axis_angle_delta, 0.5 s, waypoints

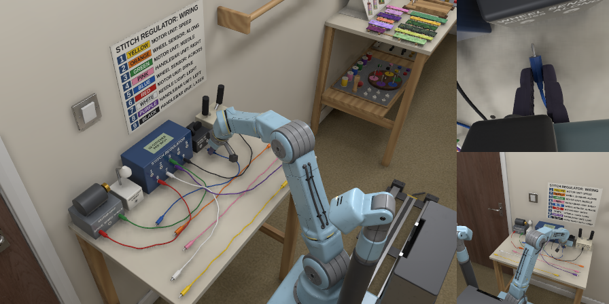R 615 -149 881, 40 0 -92, 0 -100 0, 11. Base. Camera -134 749 1939, 44 -59 -67, -80 -59 -1

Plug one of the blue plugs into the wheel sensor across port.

position: 0.7 0.0 -0.1; rotation: -0.29 -0.68 -0.67 0.2; gripper: 0.0
base: 0.0 0.0 0.0
